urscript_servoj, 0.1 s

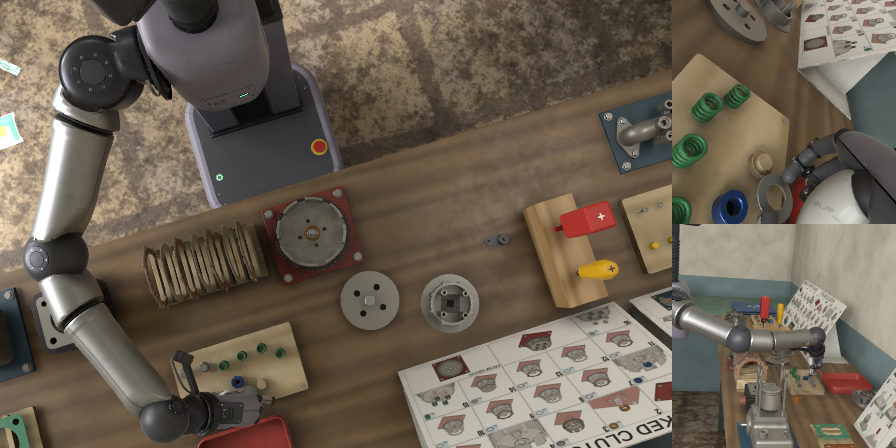R joints 73 40 108 66 -78 -65 -49, 601 -131 35, 0 0 -100, 40 92 0, 17, tips 14 19 91, 15 58 92, 5 38 54, -8 34 49. Torso joints 703. Base. Camera 472 70 1122, -11 3 -99, 30 95 0
servoj([1.2703, 0.6915, 1.8897, 1.1474, -1.3653, -1.1282, -0.8520])
rq_move(202)
set_thumb([0.014, 0.019, 0.091])
set_index([0.015, 0.058, 0.092])
set_middle([0.005, 0.038, 0.054])
set_ring([-0.008, 0.034, 0.049])
set_torso([0.703])
set_base([0.000, 0.000, 0.0000])

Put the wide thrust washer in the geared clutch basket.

servoj([1.2779, 0.6931, 1.8891, 1.1495, -1.3626, -1.1345, -0.8472])
rq_move(251)
set_thumb([0.014, 0.022, 0.090])
set_index([0.015, 0.054, 0.090])
set_ring([-0.009, 0.035, 0.048])
